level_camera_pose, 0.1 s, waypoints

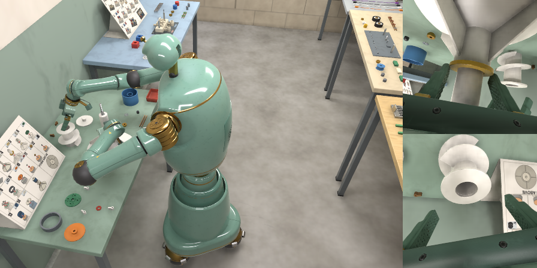R -682 1111 1275, -48 87 -13, 25 0 -97, 110. L -461 1131 1223, -40 64 65, -85 0 -52, 64. Base. Camera 1992, 0 69 73, 100 0 0
R329778569452587487525500403110 L385783556460564565415500448064 B500500500

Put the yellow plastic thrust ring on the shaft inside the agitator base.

R329778569452587487526500403110 L385783556460565565415500448090 B501500500
